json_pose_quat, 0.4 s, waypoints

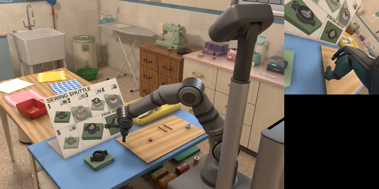R 487 169 77, 1 1 -100, 73 -68 0, 14, tips 14 20 90, 14 57 90, 5 36 62. Base. Camera -454 842 833, 70 -58 -41, -64 -77 0
{"arm": {"position": [0.487, 0.169, 0.077], "rotation": [0.002, -0.917, -0.398, -0.004], "gripper": 0.014, "thumb": [0.014, 0.020, 0.090], "index": [0.014, 0.057, 0.090], "middle": [0.005, 0.036, 0.062]}, "base": [0.000, 0.000, 0.000]}

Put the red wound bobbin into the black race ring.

{"arm": {"position": [0.474, 0.021, 0.056], "rotation": [0.000, -0.921, -0.389, 0.000], "gripper": 0.019, "thumb": [0.013, 0.017, 0.091], "index": [0.014, 0.061, 0.092], "middle": [0.005, 0.036, 0.063]}}
